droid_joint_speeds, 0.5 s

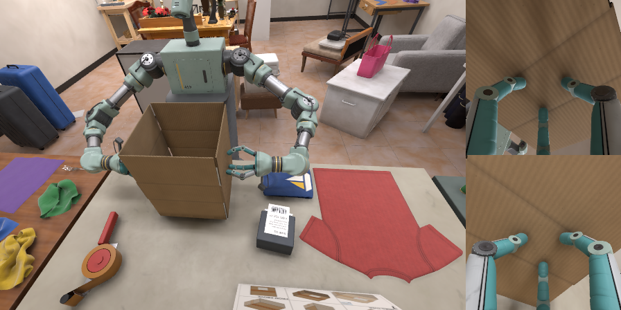R joints 52 46 -60 81 -43 72 153, 527 -115 992, 0 100 0, 100 0 5, 59, tips 0 -37 146, 33 19 146, -33 19 146. L joints 58 54 -69 74 -38 86 -40, 520 201 992, 0 -100 -1, 100 0 5, 64, tips 0 40 147, 34 -20 147, -34 -20 146. Torso joints 352. Base. Camera 1032 293 1561, -70 -11 -71, -9 99 -7

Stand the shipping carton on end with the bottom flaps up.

[-0.06, 0.07, 0.01, 0.16, 0.02, -0.05, -0.03, 0.57, 0.000, 0.000, 0.000, 0.000, 0.000, 0.000, 0.000, 0.000, 0.000, 0.01, -0.04, 0.02, -0.06, -0.01, -0.01, -0.04, 0.54, 0.000, 0.000, 0.000, 0.000, 0.000, 0.000, 0.000, 0.000, 0.000, 0.000, 0.000, 0.000, 0.000]
